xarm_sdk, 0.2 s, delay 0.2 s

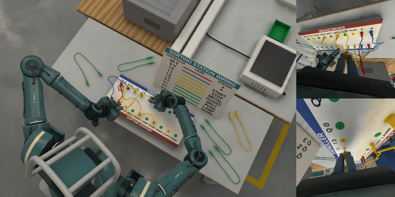R 522 -26 92, -4 64 -76, -100 -8 -1, 10. L 377 82 225, 51 -24 -83, 43 90 1, 11. Base. Camera 145 -197 1511, 25 13 -96, 48 -87 1
right.set_servo_cartesian([521.8, -25.6, 91.6, -179.5, 40.2, -85.3])
right.set_gripper_position(80)
left.set_servo_cartesian([377.1, 82.1, 225.3, 179.7, 34.1, 154.0])
left.set_gripper_position(82)
base.move(0.0, 0.0, 0.0)

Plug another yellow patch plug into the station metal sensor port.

right.set_servo_cartesian([522.6, -13.7, 90.2, -179.5, 40.2, -85.3])
right.set_gripper_position(0)
left.set_servo_cartesian([378.3, 88.5, 224.5, 179.6, 34.0, 154.1])
left.set_gripper_position(0)
